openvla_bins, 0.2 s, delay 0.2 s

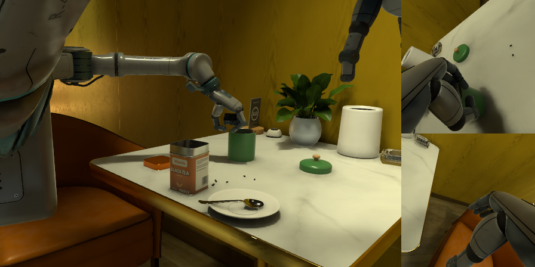R 234 -79 438, -2 98 21, 95 -5 30, 93, tips 15 -10 122, 21 103 119, 4 105 123, -13 105 119, -28 102 98. L 85 -1 1044, 0 95 31, -96 -8 26, 1, tips 18 -33 104, 19 -62 104, 6 -36 86, -9 -32 78, -18 -32 70. Camera 1058, 2 -98 -21

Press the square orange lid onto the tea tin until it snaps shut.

128 128 128 128 128 128 255 128 128 128 128 128 128 128 128 128 128 128 128 128 128 128 105 147 107 120 116 128 2 128 128 128 128 128 128 128 128 128 128 128 128 128 128 128
